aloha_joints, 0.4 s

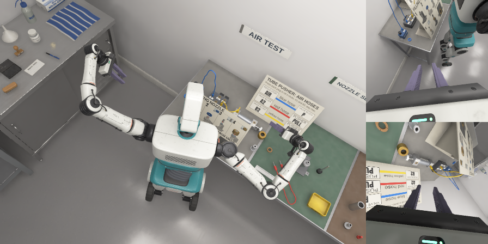R joints 113 126 -82 104 -52 85 -11, 301 -512 1139, 68 47 -56, -16 84 51, 42. L joints 9 131 -10 81 -19 100 -93, 335 428 1234, 4 -52 -86, -100 -9 0, 35. Torso joints 381. Base. Camera -527 5 2592, 44 2 -90, 20 -98 8
[0.154, 2.282, -0.173, 1.413, -0.329, 1.754, -1.626, 0.27, 1.978, 2.202, -1.437, 1.812, -0.905, 1.480, -0.198, 0.33, 0.381, 0.000, 0.000, 0.000]

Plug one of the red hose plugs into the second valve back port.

[0.154, 2.282, -0.173, 1.413, -0.330, 1.754, -1.626, 0.27, 1.818, 2.224, -1.579, 1.575, -0.815, 1.449, 0.370, 0.33, 0.381, 0.000, 0.000, 0.000]
